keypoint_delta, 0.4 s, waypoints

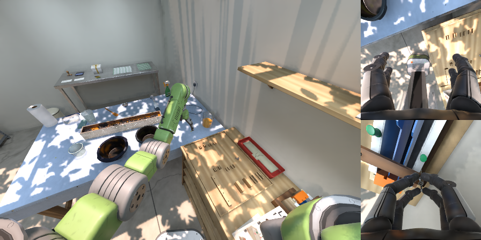R 787 696 -13, 0 100 0, 62 0 79, 1, tips 19 -10 146, 18 7 146, -18 10 146, -18 -8 146. L -1 553 520, 0 100 0, 100 0 6, 126, tips 18 74 147, 18 -74 147, -18 -74 147, -18 74 147. Base. Camera 846, 0 68 73, 100 0 0

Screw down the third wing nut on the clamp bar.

R500500500491500489509500511t500491500i500511500m500509500r500490500 L500500500500500500500500500 B500500500
